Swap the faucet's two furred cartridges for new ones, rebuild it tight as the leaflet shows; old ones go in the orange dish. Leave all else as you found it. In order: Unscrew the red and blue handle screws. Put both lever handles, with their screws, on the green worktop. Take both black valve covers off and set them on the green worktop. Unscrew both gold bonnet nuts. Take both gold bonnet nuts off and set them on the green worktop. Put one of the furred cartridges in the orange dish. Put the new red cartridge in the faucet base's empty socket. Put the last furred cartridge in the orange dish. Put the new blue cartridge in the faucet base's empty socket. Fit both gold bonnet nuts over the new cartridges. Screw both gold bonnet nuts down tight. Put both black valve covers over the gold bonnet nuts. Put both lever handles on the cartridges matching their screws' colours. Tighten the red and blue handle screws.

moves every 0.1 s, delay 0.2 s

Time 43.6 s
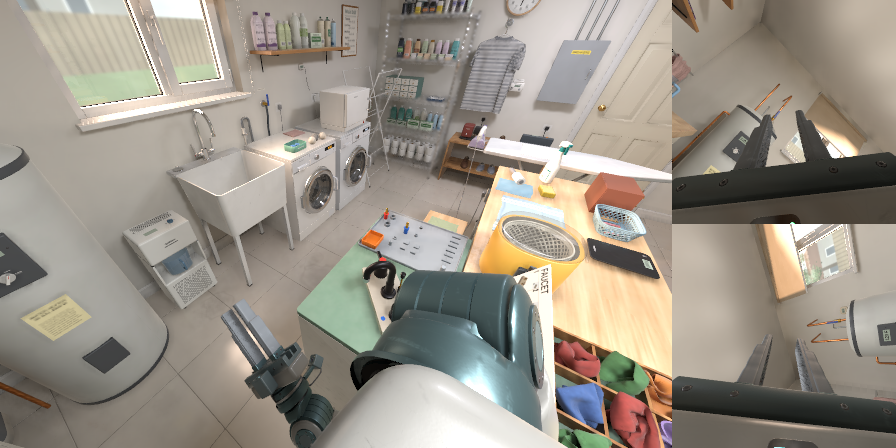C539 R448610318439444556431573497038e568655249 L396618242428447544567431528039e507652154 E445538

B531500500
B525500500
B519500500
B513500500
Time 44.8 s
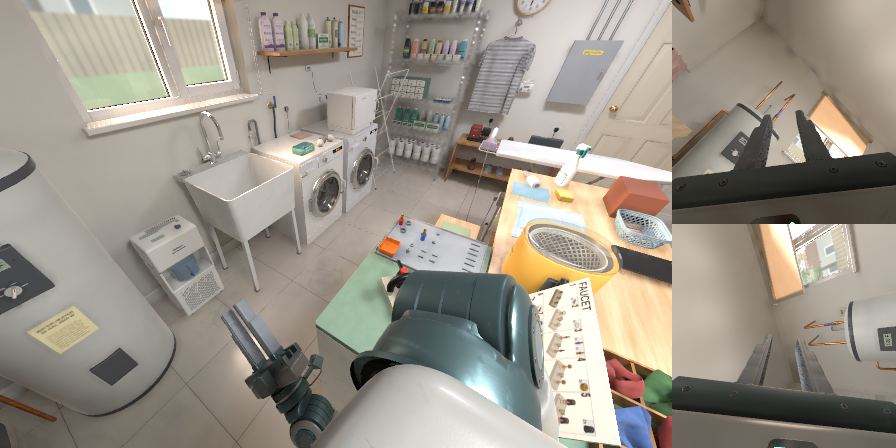C538 R448610318439444556431572497038e568655249 L396618242428447544567431528039e507652154 E445538

E542507
E575511
E607516
E631520
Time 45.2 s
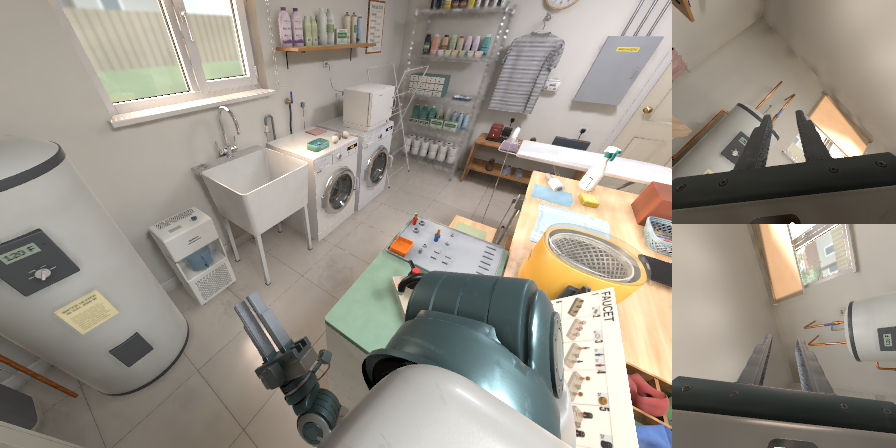C540 R461610324447444564431572507038e570654239 L399617257435447554570431518039e496652154 E453539

E645522
E645522
E633521
E609517
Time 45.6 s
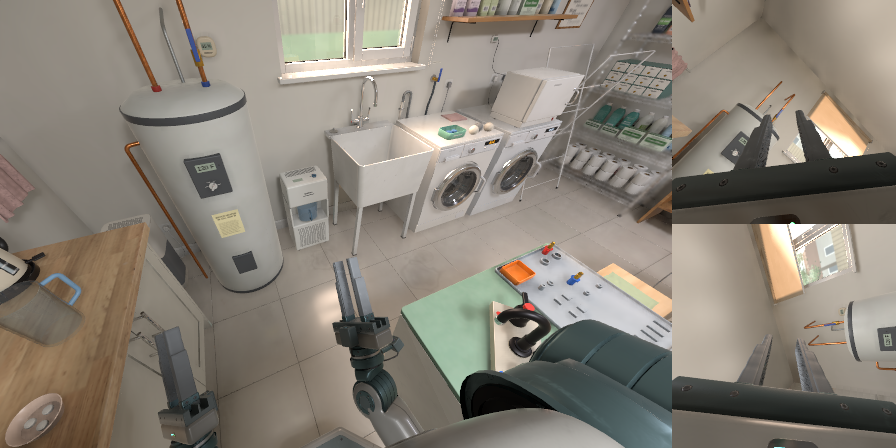C545 R522608330491444582446572543038e566652199 L433615308475447581569431476039e458649169 E487544

E576512
hold
hold
hold
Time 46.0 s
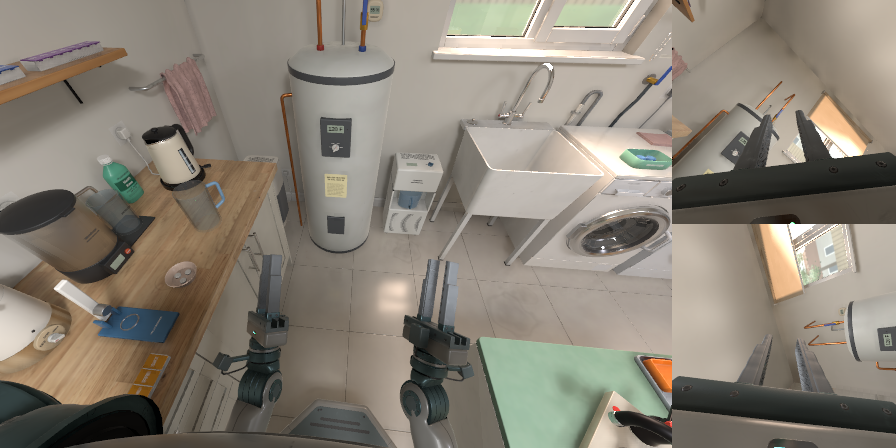C548 R561606314524444579468572561038e551650177 L470614328509447584554431451039e439648191 E509548

hold
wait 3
B502500500
B508500500
B517500500
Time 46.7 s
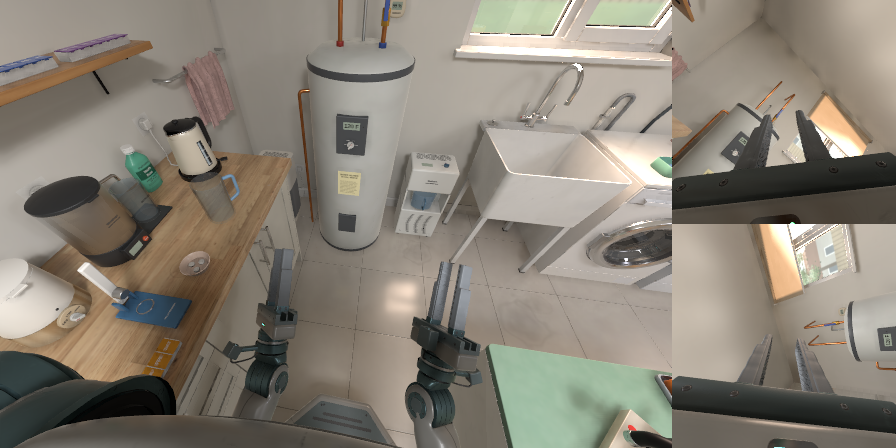C549 R562606314525444579468572561038e550650176 L471614329510447584553431451039e438648192 E510548

B527500500
B537500500
B545500500
B552500500
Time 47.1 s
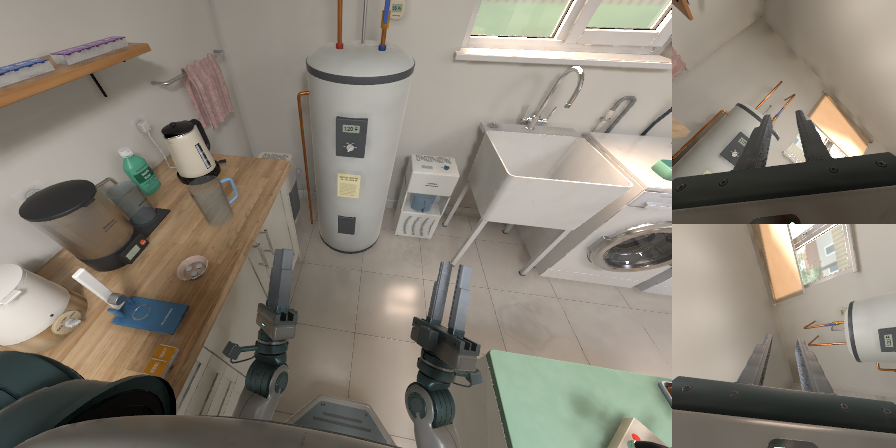C548 R562606314525444579468572561038e550651177 L471614329510447584553431451039e439648193 E510548

B558500500
B563500500
B567500500
B570500500
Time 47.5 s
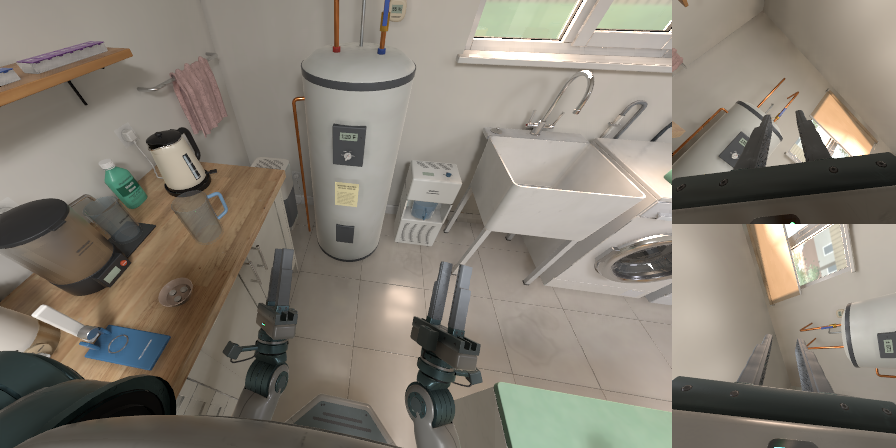C548 R562606314525444579468572561038e551650180 L471614329510447584553431451039e439648195 E510548

B570499500
B569499499
B568500499
B565500500
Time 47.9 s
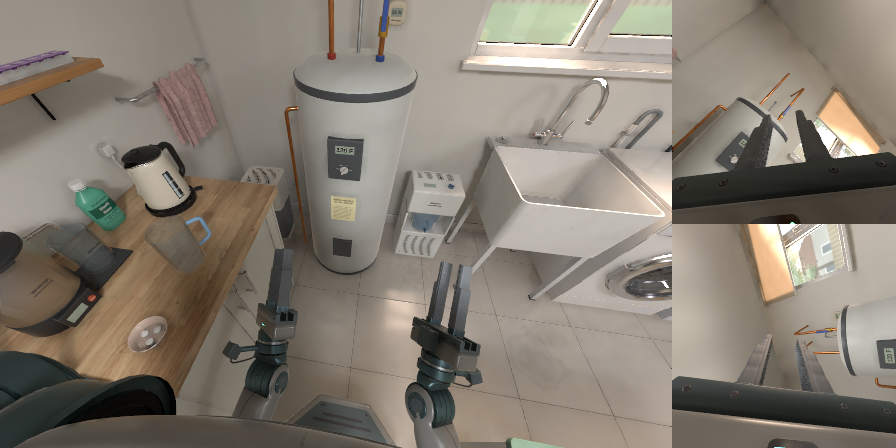C549 R562606313525444579468573561038e551650179 L471614329510447584553431451039e439648195 E510548

B560500500
B553500500
B546500500
B538500500
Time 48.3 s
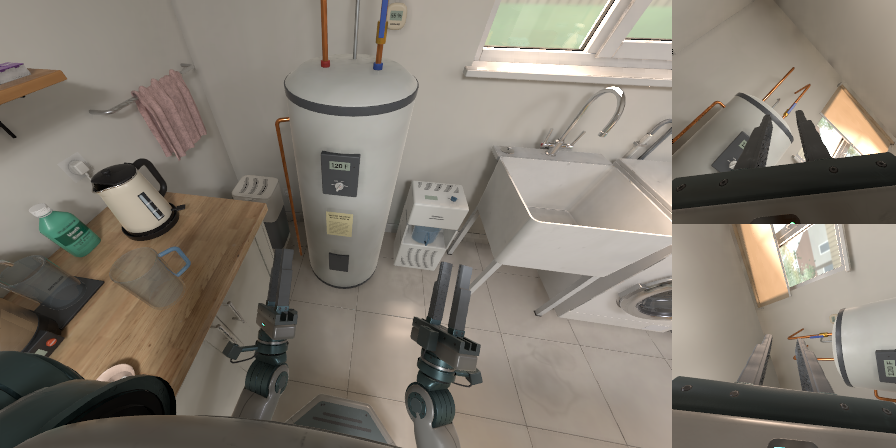C549 R561606313525444579468573561038e550650178 L471614329510447584553431451039e439648193 E510548

B530500500
B520500500
B510500500
B504500498
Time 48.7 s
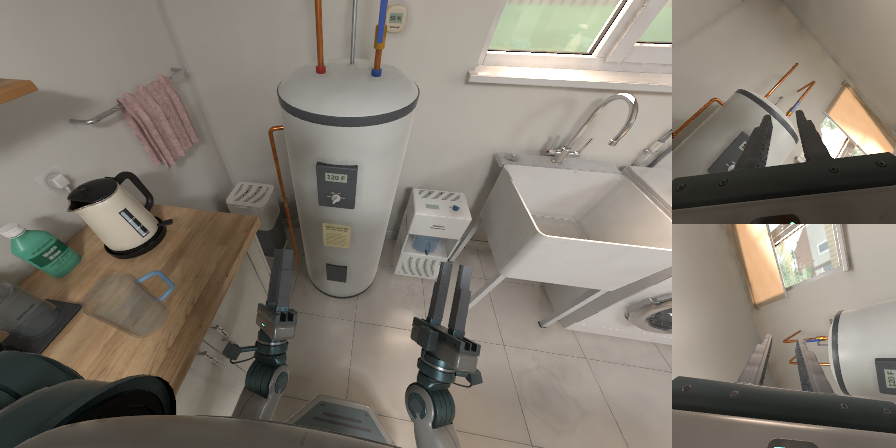C549 R561606313525444579468573561038e550650176 L471614328510447584553431451039e438648191 E510548

B503501494
B506501489
B511502483
B515502477
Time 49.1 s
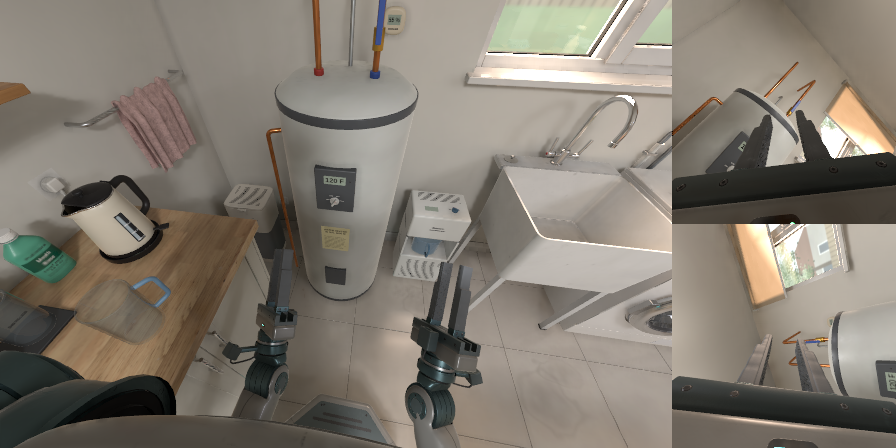C548 R561606314525444579468572561038e550650177 L471614329510447584553431451039e438648193 E510548

B518503471
B521504465
B524504460
B527504455
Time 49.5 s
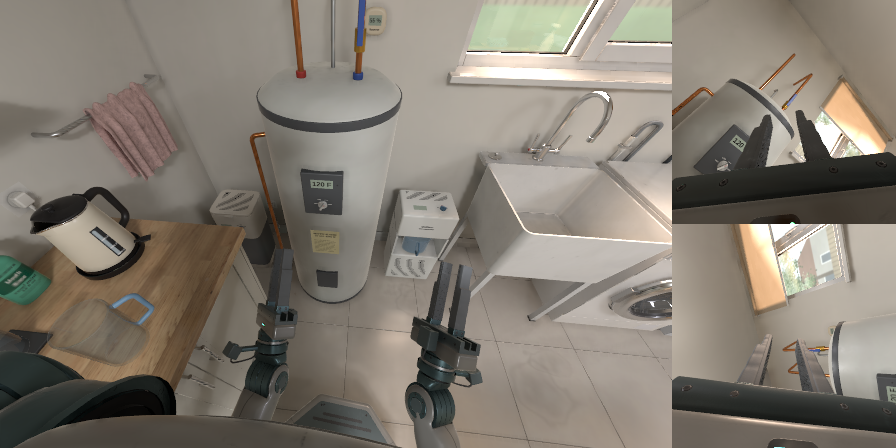C549 R561606314525444579468572561038e550650176 L471614329510447584553431451039e438648192 E510548

B530504450
B534505445
B537505440
B539506436
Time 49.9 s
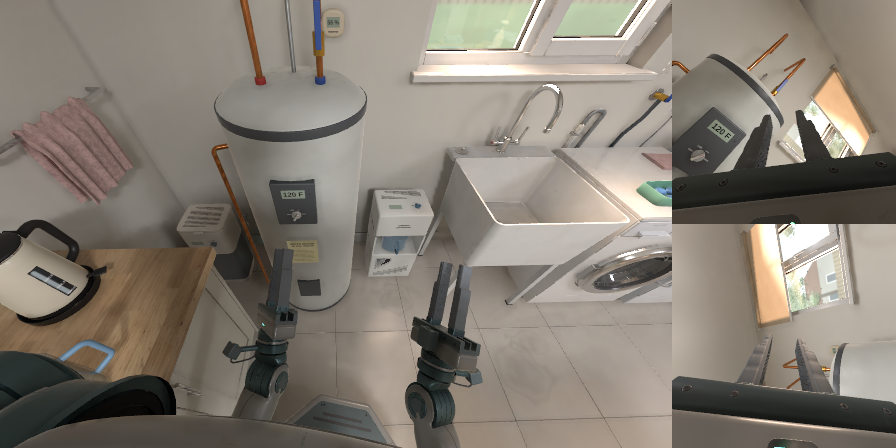C548 R562606314525444579468572561038e549650177 L471614329510447584553431451039e438648195 E510548

B541506433
B543506429
B545505425
B547505422
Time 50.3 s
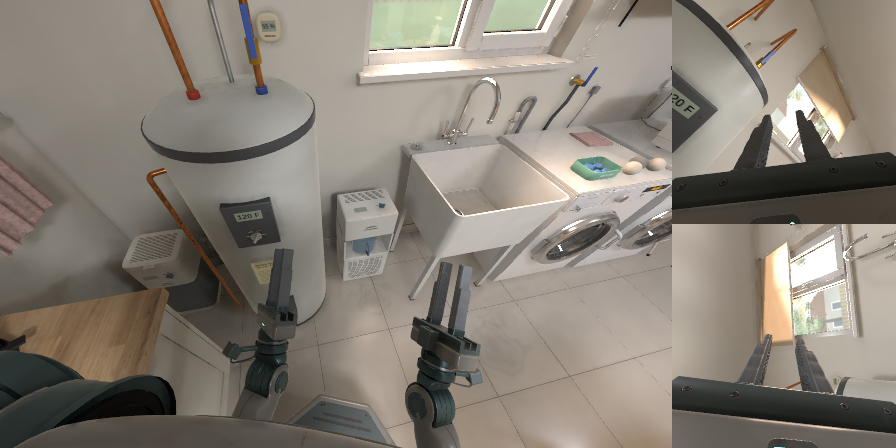C549 R562606314524444579468572561038e549650177 L471614329509447584553431451039e438648196 E510548

B549506420
B550506418
B551506416
B552506415
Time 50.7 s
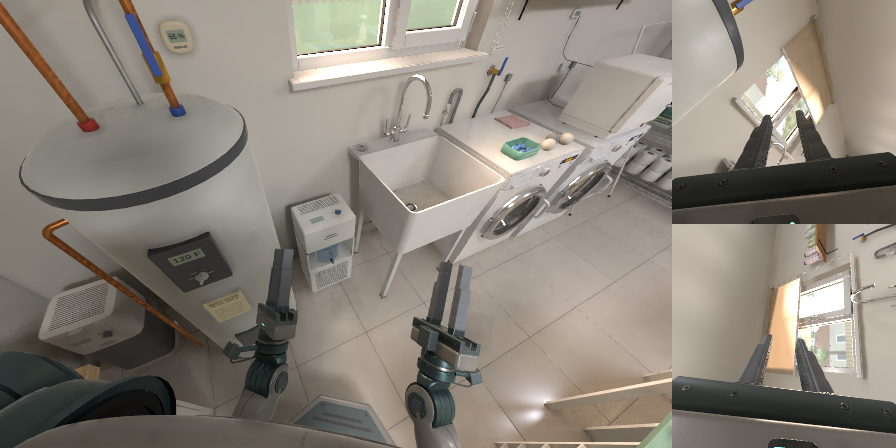C549 R562606314524444579468572561038e549650177 L471614329510447584553431451039e438648196 E510548

B553506414
B554506413
B554506412
B553506412
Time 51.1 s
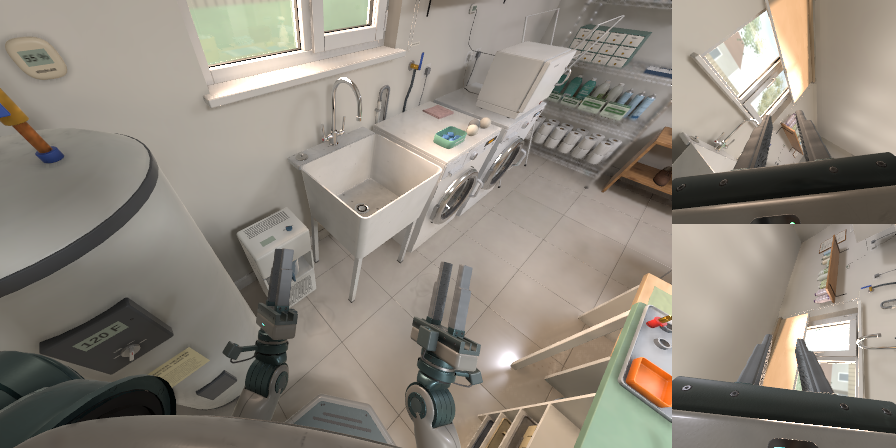C549 R562606314524444579468572561038e549650177 L471614329509447584553431451039e438648197 E510548

B552506413
B552506415
B551506416
B550506417
